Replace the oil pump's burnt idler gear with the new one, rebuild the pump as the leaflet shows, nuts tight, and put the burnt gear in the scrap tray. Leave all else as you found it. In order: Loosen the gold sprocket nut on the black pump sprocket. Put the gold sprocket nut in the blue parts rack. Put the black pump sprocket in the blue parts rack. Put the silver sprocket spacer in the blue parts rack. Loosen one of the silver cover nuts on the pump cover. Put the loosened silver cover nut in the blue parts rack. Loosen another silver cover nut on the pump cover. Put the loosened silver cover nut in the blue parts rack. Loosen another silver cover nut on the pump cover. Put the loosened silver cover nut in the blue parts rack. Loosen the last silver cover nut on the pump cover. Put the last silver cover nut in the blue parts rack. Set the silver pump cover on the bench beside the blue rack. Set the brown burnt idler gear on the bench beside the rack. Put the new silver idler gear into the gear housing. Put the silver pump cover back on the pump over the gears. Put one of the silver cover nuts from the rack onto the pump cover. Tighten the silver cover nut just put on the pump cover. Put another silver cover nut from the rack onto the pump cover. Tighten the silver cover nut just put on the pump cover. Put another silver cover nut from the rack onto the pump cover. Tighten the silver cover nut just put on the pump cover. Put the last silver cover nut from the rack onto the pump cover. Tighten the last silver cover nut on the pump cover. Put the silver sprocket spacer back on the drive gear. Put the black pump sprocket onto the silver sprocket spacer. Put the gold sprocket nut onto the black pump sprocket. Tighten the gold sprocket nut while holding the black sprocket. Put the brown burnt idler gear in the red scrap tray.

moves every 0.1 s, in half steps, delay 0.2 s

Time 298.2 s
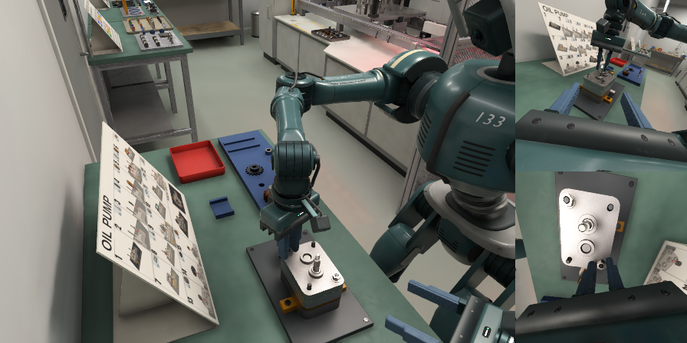C534 R513633374500600500435500424019e519580448 L553622337425514564565500576075e663586293

R500500500501386502500
R500500500500388500500
R500500500500388500500
R500500500498388501500
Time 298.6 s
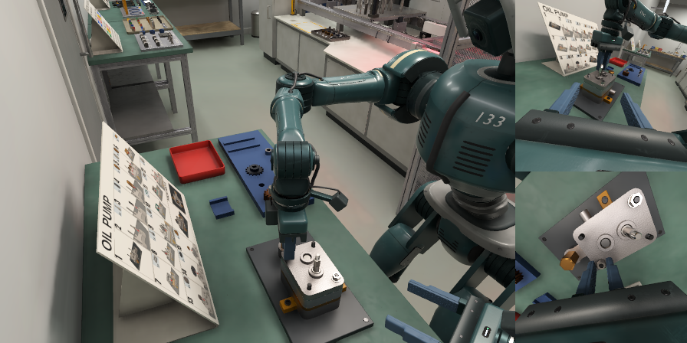C534 R513633374500600500516500401019e519581448 L553622337425514564565500576075e663586293

R500500500498386501500
R500500500501388502500
R500500500501388502500
R500500500500388500500
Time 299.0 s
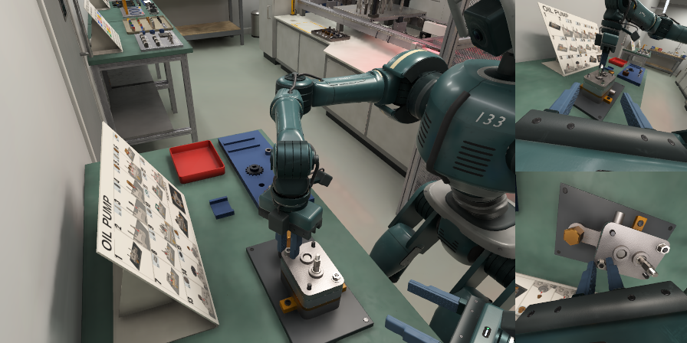C534 R513633374500600500585500448019e519581448 L553622337425514564565500576075e663586293

R500500500500388500500
R500500500500386500500
R500500500500386500500
R500500500500388500500
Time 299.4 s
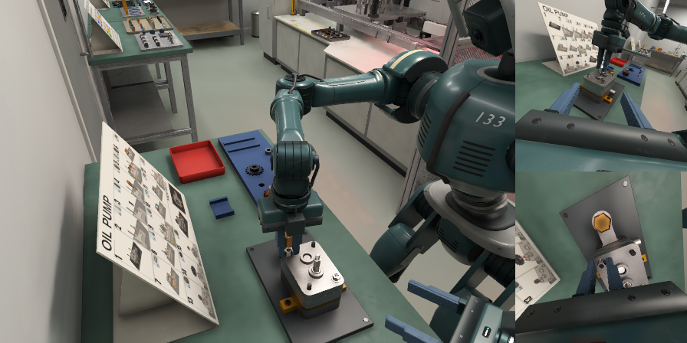C534 R513633374500600500595500530019e519582448 L553622337425514564565500576075e663586293

R500500500498388501500
R500500500498388501500
R500500500501388502500
R500500500501388502500
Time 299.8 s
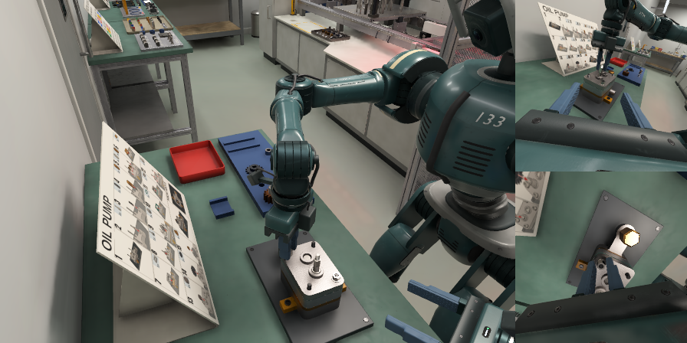C534 R513633374500600500538500592019e519582448 L553622337425514564565500576075e663586293

R500500500500388500500
R500500500500388500500
R500500500501394502500
R500500500501430502500
